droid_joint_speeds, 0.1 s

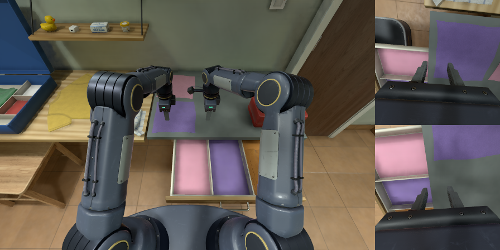R joints -12 54 1 67 -23 65 -66, 589 -99 933, 0 0 -100, 100 0 0, 45. L joints -26 56 -24 67 0 63 101, 589 100 932, 0 0 -100, 100 0 0, 45. Torso joints 529. Base. Head 0 52. Camera 50 2 1536, 61 0 -79, 0 -100 0

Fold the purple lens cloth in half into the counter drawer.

[-0.01, 0.00, 0.00, 0.00, 0.00, 0.00, 0.01, 0.59, 0.00, -0.01, 0.00, 0.01, 0.00, -0.01, -0.01, 0.59, 0.000, 0.020, 0.186, -0.01, 0.00, 0.00]
